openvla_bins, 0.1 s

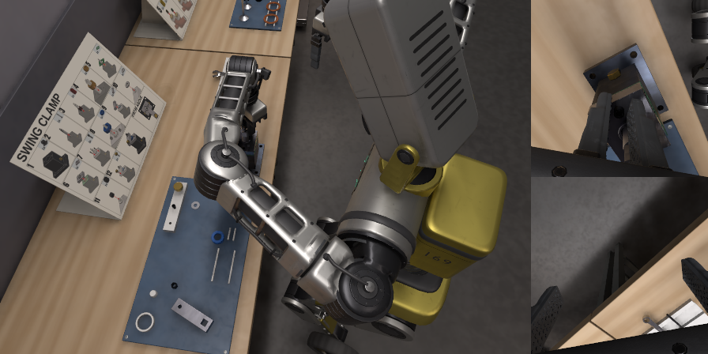R 167 -332 954, 2 50 86, -65 66 -37, 110. L -47 -134 989, 2 50 87, 66 64 -39, 17. Base. Camera 898, -2 -50 -87

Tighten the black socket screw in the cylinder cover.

128 128 128 128 128 128 255 127 128 128 127 106 90 55 128 128 128
